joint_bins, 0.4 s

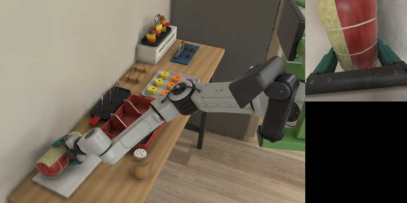R joints 38 68 -115 64 17 -46 7, 1066 -126 951, 70 -29 -65, -60 24 -76, 88. Torso joints 579. Base. Camera 641 740 1903, 8 -79 -61, -99 -11 2

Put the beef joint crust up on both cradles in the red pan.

136 141 133 153 138 113 121 211 128 128 128 128
